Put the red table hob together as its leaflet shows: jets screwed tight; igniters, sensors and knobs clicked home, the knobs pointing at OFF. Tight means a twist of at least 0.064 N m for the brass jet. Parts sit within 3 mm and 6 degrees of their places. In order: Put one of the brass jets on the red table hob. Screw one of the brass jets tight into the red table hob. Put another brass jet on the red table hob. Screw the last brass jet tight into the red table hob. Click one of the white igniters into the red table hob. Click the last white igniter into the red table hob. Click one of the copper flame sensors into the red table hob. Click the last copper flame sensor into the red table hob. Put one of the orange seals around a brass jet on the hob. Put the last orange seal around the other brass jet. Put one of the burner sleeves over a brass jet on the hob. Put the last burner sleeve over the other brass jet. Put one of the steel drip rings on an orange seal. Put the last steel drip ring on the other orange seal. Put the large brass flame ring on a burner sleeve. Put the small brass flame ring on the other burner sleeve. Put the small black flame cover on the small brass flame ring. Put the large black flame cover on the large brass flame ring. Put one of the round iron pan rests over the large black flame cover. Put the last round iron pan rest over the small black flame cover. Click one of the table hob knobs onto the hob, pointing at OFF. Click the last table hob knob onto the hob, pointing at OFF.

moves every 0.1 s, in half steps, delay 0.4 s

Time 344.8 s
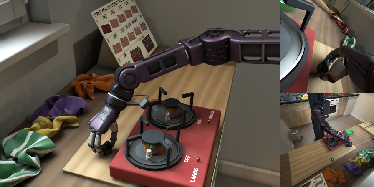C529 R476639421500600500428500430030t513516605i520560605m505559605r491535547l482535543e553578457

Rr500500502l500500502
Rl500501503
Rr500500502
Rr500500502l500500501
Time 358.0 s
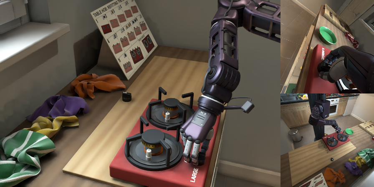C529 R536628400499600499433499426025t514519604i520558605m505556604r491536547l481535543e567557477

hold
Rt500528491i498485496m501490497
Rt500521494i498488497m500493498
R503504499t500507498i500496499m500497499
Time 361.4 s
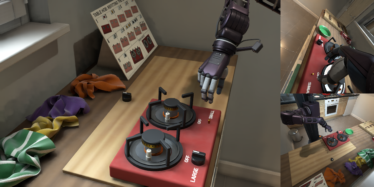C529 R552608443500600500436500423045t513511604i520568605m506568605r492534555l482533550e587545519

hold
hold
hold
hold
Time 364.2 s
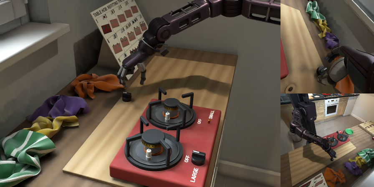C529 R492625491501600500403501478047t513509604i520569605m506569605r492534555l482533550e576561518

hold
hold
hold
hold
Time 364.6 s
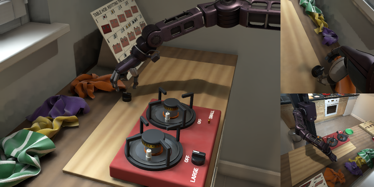C529 R487630494500600500402500481047t513509604i520569605m506569605r492534555l482533550e573568512

hold
R503496497
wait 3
R504512499
R506526500500502500500
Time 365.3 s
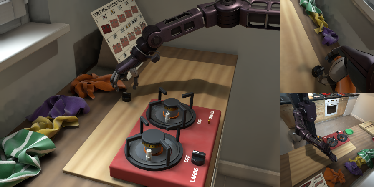C529 R487631494500600500402500481047t513509604i520569605m506569605r492534555l482533550e573568512

R506534500
R503530499
R503524499
R503516499
R504510499
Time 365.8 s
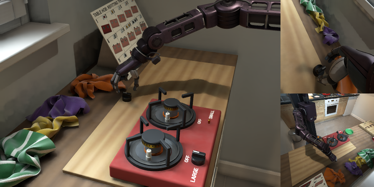C529 R488633494500600500402500481047t513509604i520569605m506569605r492534555l482533550e573570512

hold
R503500499
hold
Rt500506500i500495500m500496500
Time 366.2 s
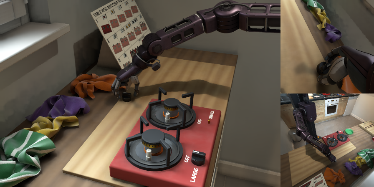C529 R488638494500600500402500482047t513509604i520569605m506569605r492534555l482533550e573573512

hold
Ri500495500m500496500
Rt500504500i500495500m500496500
Rt500504500m500496500
Ri500496500m500496500
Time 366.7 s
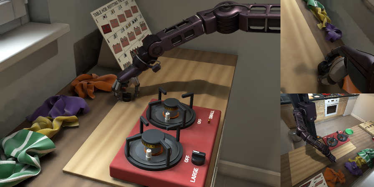C529 R488639494500600500402500482046t513510604i520568605m506568605r492534555l482533550e573573512

Rt499503500i500496500m500496500
Rt499503500i500496500m500496500
Rt500499500i500501500m500496500
Rt501504500i500498500m500499500
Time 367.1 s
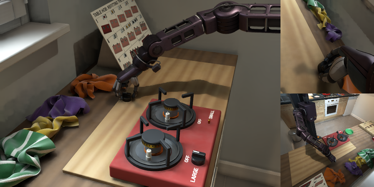C529 R488639494500600500402500482033t513516604i520561605m505563605r492534555l482533550e573573512

Rt502516496i499493498m500495498r500500498l500500499
Rt502527492i498487497m499490496l500500498
Rt501521494i499490497m499492497r500500497
Rt501520494i499489497m500490497l500500498
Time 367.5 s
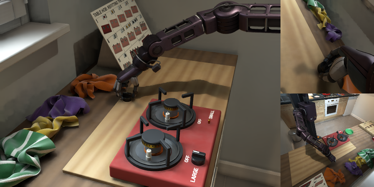C529 R488639494500600500402500482030t512517604i520559605m505559605r492534555l482533550e573573512

Rt502520494r500500498l501500498
Rt502521494m500489497r500500498
Rt502522493i498488497m499489496r500500498l500500498
R503494497t502523493r500500498l500500498
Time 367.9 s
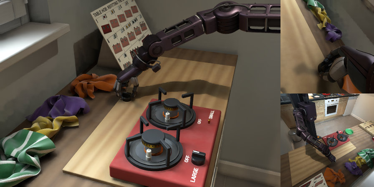C529 R488639494500600500402500482027t513520604i520559605m505559605r492534553l482533548e573573512

R506482494r500500498
R512468489t502524493m500488496r500500498l500500498e505466512
R527450475t502525492
R542438461i499487497r499501499l500501499
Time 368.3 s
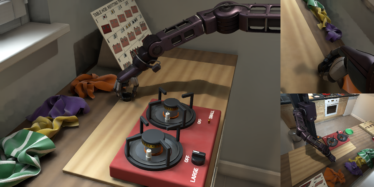C529 R488639494500600500402500482027t513519604i520558605m505559605r492534551l483533546e573573512

R558430449t503527491i498486496m500487495l500501499e526436538
R566424445t503528490m499486495r500501499
R568418444r500501499l500501499
R568420446r500501499
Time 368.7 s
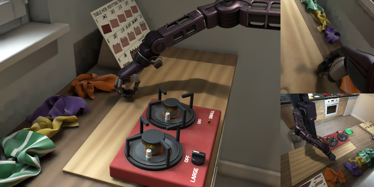C529 R490634492500600500402500482026t512519604i520558605m505559605r492534549l482533544e574567514

R566426445
R566438444
R571462436e513464500
R579484431e506472494
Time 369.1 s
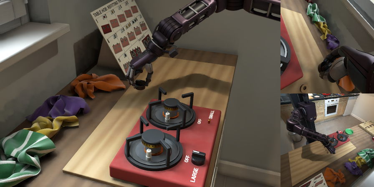C529 R502619482499600500402499482026t512519604i519558605m504558605r492535548l482535543e579554521

R584496428e500474485
R588498427
R589498426
R584502426
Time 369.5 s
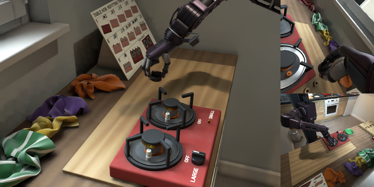C529 R514608471499600500402499482026t512520604i519558605m504558605r492535547l482535543e583545523

R577518430
R570538438
R561550448
R552552456e470524457
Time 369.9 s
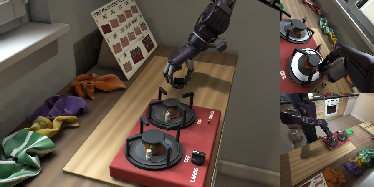C529 R531607457499600500402500482026t512520604i519558605m504558605r492535547l482535543e582541519

R537546470e476524463
R524536483e484518478
R513520494e492514491
hold
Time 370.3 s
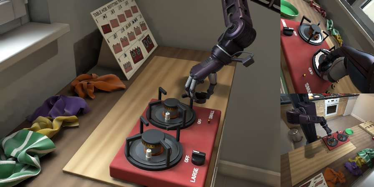C529 R545613445500600500402500482026t512520604i519558605m504558605r492535547l482535543e577543511

hold
hold
R503500499500504500500t502528490i499485496r500501500
R504502499500508500500
